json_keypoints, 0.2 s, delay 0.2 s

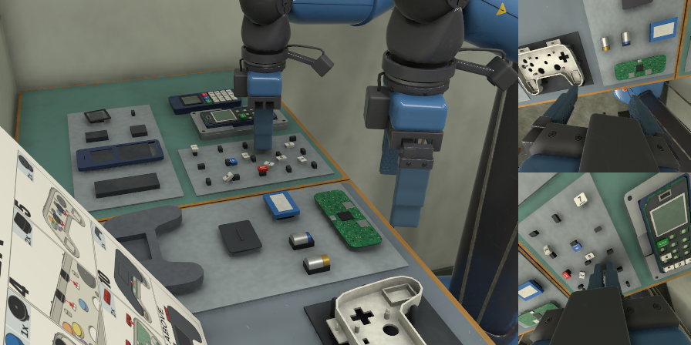R 427 -192 24, 1 0 -100, -64 -77 0, 9. L 494 116 110, 0 0 -100, -71 -71 0, 94. Camera 959 420 448, -56 -65 -51, -76 65 1
{"right": {"points": [426.0, -191.8, 143.7, 436.0, -180.6, 23.8, 417.3, -202.8, 23.6]}, "left": {"points": [494.9, 115.9, 230.2, 454.1, 75.7, 110.4, 534.7, 156.3, 110.1]}}

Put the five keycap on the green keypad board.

{"right": {"points": [419.5, -202.4, 161.0, 430.0, -194.8, 40.9, 408.8, -211.0, 41.0]}, "left": {"points": [494.9, 115.9, 230.3, 454.2, 75.6, 110.4, 534.8, 156.3, 110.2]}}
